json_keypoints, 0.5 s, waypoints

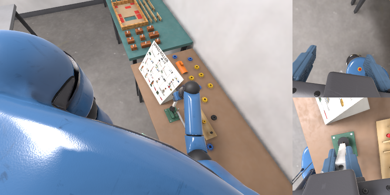R 504 54 1000, 16 20 -97, 76 -65 -1, 19. L 182 517 1056, 40 15 -91, 34 -94 0, 94. Base. Camera 84 33 1747, 39 23 -89, 51 -86 0
{"right": {"points": [484.8, 30.3, 1116.3, 489.5, 66.7, 1000.4, 519.3, 40.9, 1000.2]}, "left": {"points": [134.8, 499.8, 1165.2, 201.9, 463.8, 1056.3, 162.6, 570.8, 1056.4]}, "base": [0.0, 0.0, 0.000]}

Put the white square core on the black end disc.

{"right": {"points": [484.8, 30.3, 1103.8, 492.2, 64.5, 987.9, 516.8, 43.2, 987.8]}, "left": {"points": [134.9, 499.7, 1165.4, 202.0, 463.7, 1056.6, 162.8, 570.7, 1056.7]}, "base": [0.0, -0.1, 0.000]}
